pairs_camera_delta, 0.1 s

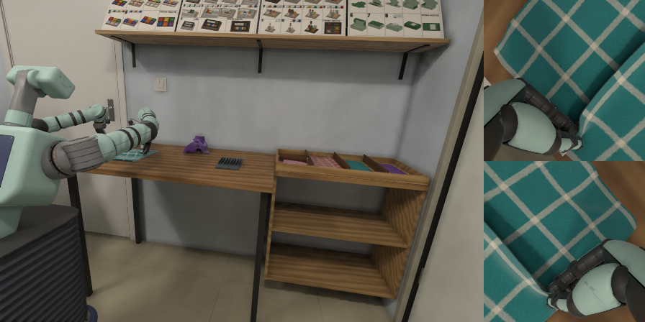R -544 -47 1302, -13 89 -43, 7 44 90, 0, tips 13 34 105, 19 42 105, 4 40 105. L -795 -68 1324, -15 89 -43, -8 -44 -89, 0, tips 11 -32 106, 16 -42 105, 3 -40 106. Base. Camera 1158, 6 -96 -27

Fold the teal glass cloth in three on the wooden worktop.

R: position x=+0 y=+0 z=+1 rotation rx=+1.9 ry=-0.1 rz=-0.3 thumb thumb_x=+0 thumb_y=-1 thumb_z=+0 index index_x=-1 index_y=+4 index_z=+0 middle middle_x=+0 middle_y=+6 middle_z=+0 | L: position x=+0 y=+0 z=+1 rotation rx=+1.9 ry=+0.3 rz=-0.5 thumb thumb_x=+1 thumb_y=-2 thumb_z=-1 index index_x=+2 index_y=-2 index_z=+0 middle middle_x=+0 middle_y=-5 middle_z=+0 | base forward=+0 left=+0 turn_left=+0.0
